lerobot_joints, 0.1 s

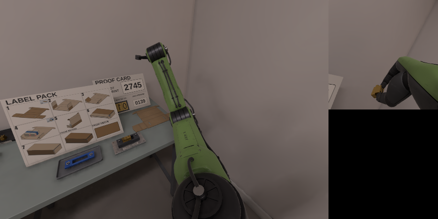R joints 63 58 84 -83 29, 516 -677 349, 37 -53 -76, 31 -70 64, 5, tips 15 34 124, 15 62 125, 7 45 63, -10 43 56. Torso joints 567. Base. Head -58 31. Camera 97 -77 485, 45 -73 -52, -85 -52 0
{"j1.pos": 63.1, "j2.pos": 57.9, "j3.pos": 84.1, "j4.pos": -82.8, "j5.pos": 29.0, "grip.pos": 5, "thumb_x.pos": 15.2, "thumb_y.pos": 33.6, "thumb_z.pos": 124.4, "index_x.pos": 15.3, "index_y.pos": 62.3, "index_z.pos": 125.4, "middle_x.pos": 6.8, "middle_y.pos": 44.6, "middle_z.pos": 62.8, "ring_x.pos": -10.0, "ring_y.pos": 43.1, "ring_z.pos": 55.7, "t1.pos": 566.8, "forward.pos": 0.0, "left.pos": 0.0, "turn_left.pos": 0.0, "pan.pos": -58.4, "tilt.pos": 31.4}

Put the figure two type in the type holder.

{"j1.pos": 63.0, "j2.pos": 57.8, "j3.pos": 84.2, "j4.pos": -82.9, "j5.pos": 29.1, "grip.pos": 0, "thumb_x.pos": 16.9, "thumb_y.pos": 47.8, "thumb_z.pos": 120.2, "index_x.pos": 17.3, "index_y.pos": 48.5, "index_z.pos": 121.1, "middle_x.pos": 6.8, "middle_y.pos": 44.7, "middle_z.pos": 62.7, "ring_x.pos": -10.0, "ring_y.pos": 43.2, "ring_z.pos": 55.7, "t1.pos": 561.5, "forward.pos": 0.0, "left.pos": 0.0, "turn_left.pos": 0.0, "pan.pos": -58.3, "tilt.pos": 31.4}
